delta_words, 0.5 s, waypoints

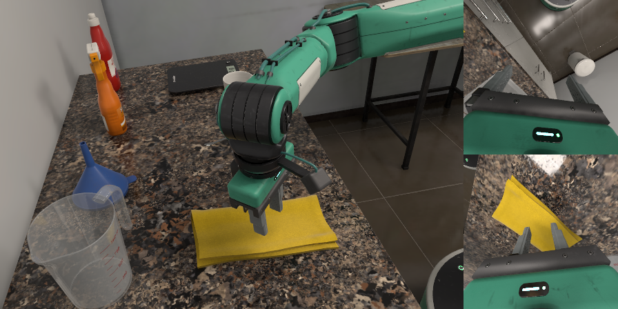R 22 455 430, 7 99 12, -54 13 -83, 41. L 399 261 223, 0 100 0, 82 0 -58, 110. Camera 532, -5 61 79, 100 8 0

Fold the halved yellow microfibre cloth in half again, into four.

R left 67 up 2 away 12 tipnear 1 cw 26 tipleft 1 close 1 L right 0 tipaway 0
